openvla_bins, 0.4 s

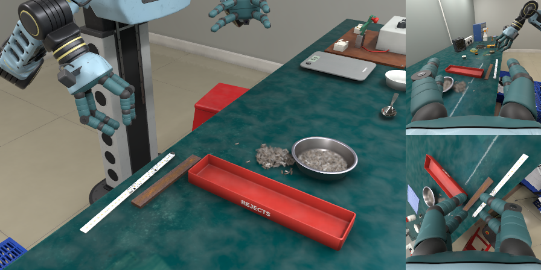R -157 -27 730, 52 81 27, -85 47 22, 22, tips 19 -19 131, 19 19 131, -19 19 131, -19 -19 131. L 91 -285 952, -21 59 -78, -97 0 26, 112, tips 19 66 131, 19 -66 131, -19 -66 131, -19 66 131. Camera 534, 0 -84 -54

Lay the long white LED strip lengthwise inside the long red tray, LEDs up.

132 141 137 144 137 177 49 128 128 128 128 128 128 128 128 128 128 128 128 128 128 128 128 128 128 255 128 128 128 128 128 128 128 128 128 128 128 128
